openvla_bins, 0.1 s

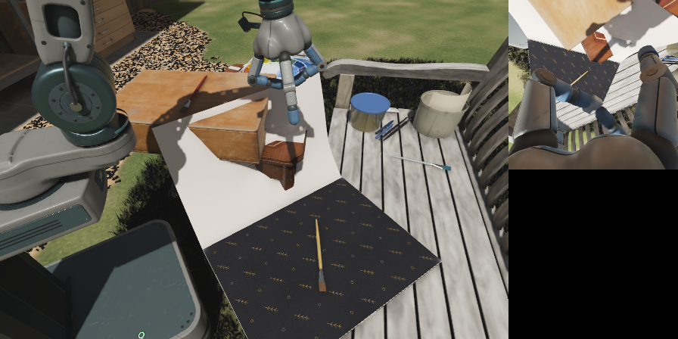R 76 -169 615, 21 70 68, 98 -16 -14, 15, tips 0 -16 128, 102 0 153, 0 18 128, -102 0 153. Camera 705, -6 -72 -69

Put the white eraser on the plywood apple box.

117 119 138 127 133 133 1 128 128 128 128 128 128 128 128 128 128 128 128
